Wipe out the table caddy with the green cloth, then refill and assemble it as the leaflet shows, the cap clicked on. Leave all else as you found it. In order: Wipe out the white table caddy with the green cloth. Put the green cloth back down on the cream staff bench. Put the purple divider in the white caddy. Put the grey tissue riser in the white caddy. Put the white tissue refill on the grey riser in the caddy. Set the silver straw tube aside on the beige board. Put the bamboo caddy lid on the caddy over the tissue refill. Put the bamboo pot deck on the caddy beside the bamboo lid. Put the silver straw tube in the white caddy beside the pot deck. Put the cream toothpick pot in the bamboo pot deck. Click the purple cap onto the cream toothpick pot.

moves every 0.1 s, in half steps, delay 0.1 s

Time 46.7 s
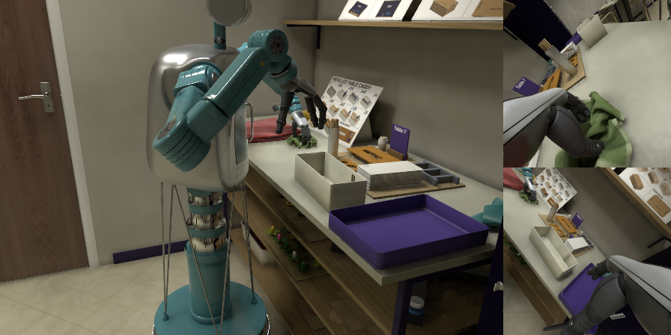C520 R526567495500600500586500551096t515488623i521606624m504606625e461564451 L554638706500600500449500586046t515484624i521423626m504423625e493544718

Lt500496500i501506500m500504500
Lt500496500i500506500m500504500
Lt500496500i500506500m500504500
Lt500495500i500506500m500504500
Lt500495500i500506500m500504500
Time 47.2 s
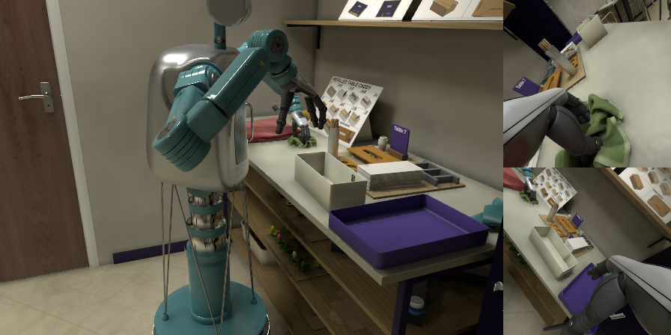C520 R526567495500600500586500551096t515488623i521606624m504606625e461564451 L554638706500600500449500586034t515479625i521431626m504430625e493544718

Lt500495500i500506500m500504501
Lt500495500i500506500m500504501
Lt500495500i500506500m500505500
Lt500494500i500506500m500506500
Lt500494500i500506500m500506500
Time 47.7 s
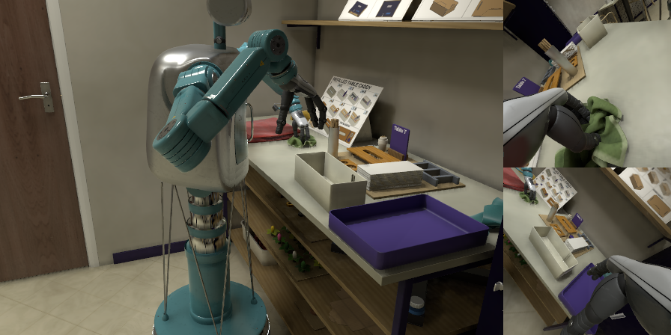C520 R526567495500600500586500551096t515488623i521606624m504606625e461564451 L554638706500600500449500586020t515473625i521440626m504436626e493544718

Lt500494500i500507500m500506500
Lt500494500i500507500m500506500
Lt500494500i500507499m500506500
Lt500494499i500507498m500506499
Lt500493499m500506499
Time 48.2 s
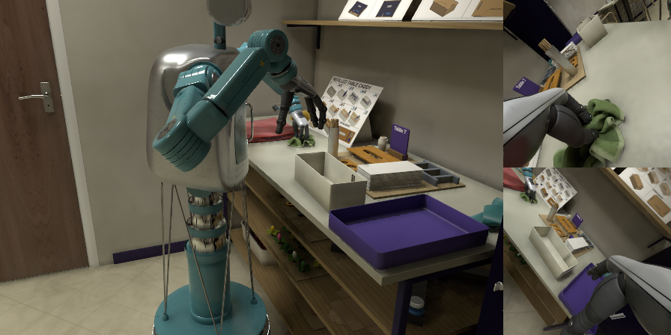C520 R526567495500600500586500551096t515488623i521606624m504606625e461564451 L554638706500600500449500586004t515466625i522448626m504445626e493544718

Lt500494499m500506499
Lt500497499i499501499m500506499
Lt501489497i499506498m500503498
Lt503475491i498515494m501507496
Lt505464483i497523488m501511493
